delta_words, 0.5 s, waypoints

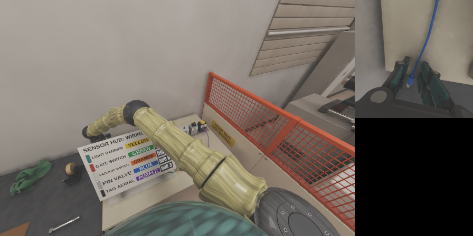R -576 791 574, -6 97 22, 18 22 -96, 29. Base. Camera 1674, 0 65 76, 100 0 0

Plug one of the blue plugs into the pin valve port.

R left 12 down 3 near 2 tipaway 0 close 19 B500500500
